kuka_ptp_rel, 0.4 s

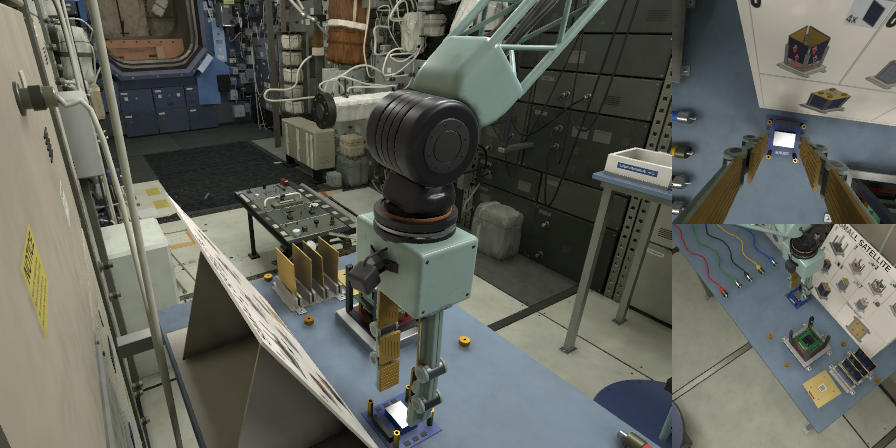R joints 5 56 76 0 48 -5, 969 -90 883, 0 0 -100, 0 -100 0, 56. Torso joints 152. Camera 1262 250 1327, -45 -79 -42, -87 50 -1

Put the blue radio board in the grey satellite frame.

PTP_REL {A1 0.02, A2 1.25, A3 0.28, A4 0.01, A5 -1.56, A6 -0.03}
